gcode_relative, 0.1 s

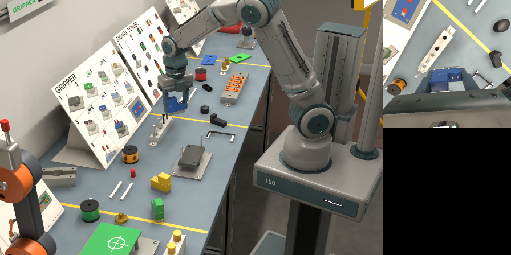R 114 -453 107, 1 -1 -100, -86 52 -1, 59. Base. Camera 1366 377 899, -74 -45 -50, -52 85 0

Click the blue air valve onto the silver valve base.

G91 G1 X-25.0 Y2.2 Z0.0 A-0.1 B0.0 C-2.9 S49.4
